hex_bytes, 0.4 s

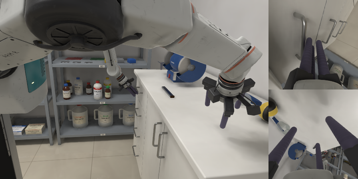R 320 264 553, 26 83 49, -24 54 -81, 95. L 30 479 1250, 66 74 10, -61 61 -51, 16. Camera 522, 2 34 94, 100 -5 0

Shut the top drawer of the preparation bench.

7F67F78008008007FF2EB81B7B184B8008007FFDC7
